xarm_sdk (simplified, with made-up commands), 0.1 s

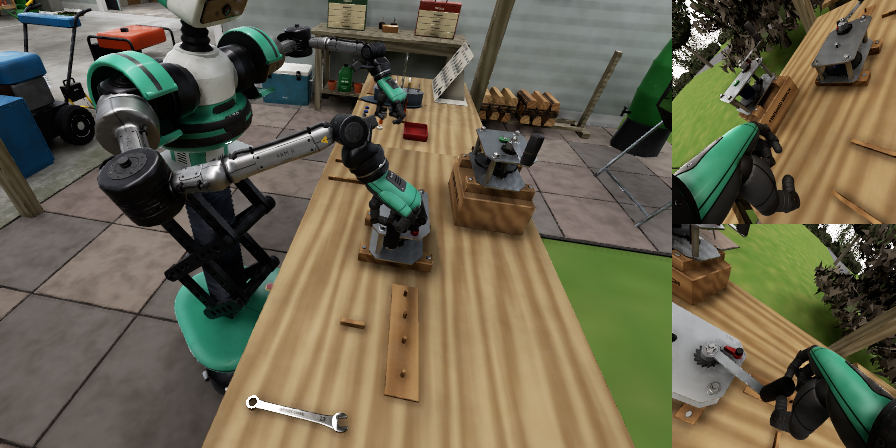R 623 -173 1035, -1 4 -100, 99 15 -1, 13, tips 17 28 106, 17 65 107, 7 45 62, -10 42 56, -22 42 51. L 445 375 1023, 0 0 -100, -94 34 0, 21, tips 17 -22 107, 17 -72 108, 6 -44 74, -10 -40 66, -22 -39 59. Base. Camera 707 -695 1447, -29 73 -62, 91 41 5
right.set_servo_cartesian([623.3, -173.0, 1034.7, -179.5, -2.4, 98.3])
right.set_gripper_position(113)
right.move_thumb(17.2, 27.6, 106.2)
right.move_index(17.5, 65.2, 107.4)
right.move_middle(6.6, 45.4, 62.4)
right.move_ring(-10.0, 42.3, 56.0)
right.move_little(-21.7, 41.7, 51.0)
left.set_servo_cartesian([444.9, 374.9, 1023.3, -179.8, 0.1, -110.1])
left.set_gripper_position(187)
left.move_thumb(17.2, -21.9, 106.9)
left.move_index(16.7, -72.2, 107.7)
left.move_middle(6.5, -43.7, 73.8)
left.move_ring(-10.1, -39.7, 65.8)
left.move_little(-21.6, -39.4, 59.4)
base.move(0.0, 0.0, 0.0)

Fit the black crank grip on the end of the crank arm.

right.set_servo_cartesian([622.8, -172.2, 1037.0, -179.3, -2.3, 98.4])
right.set_gripper_position(0)
right.move_thumb(17.8, 33.6, 103.7)
right.move_index(18.4, 56.0, 103.9)
right.move_middle(6.6, 44.5, 62.9)
right.move_ring(-10.5, 41.8, 56.5)
right.move_little(-21.4, 41.7, 51.0)
left.set_servo_cartesian([445.0, 375.1, 1023.3, -179.8, 0.1, -110.1])
left.set_gripper_position(183)
left.move_thumb(17.1, -21.8, 106.8)
left.move_index(16.3, -71.5, 107.7)
left.move_middle(6.5, -43.6, 73.7)
left.move_ring(-10.1, -39.6, 66.2)
left.move_little(-21.4, -39.4, 58.6)
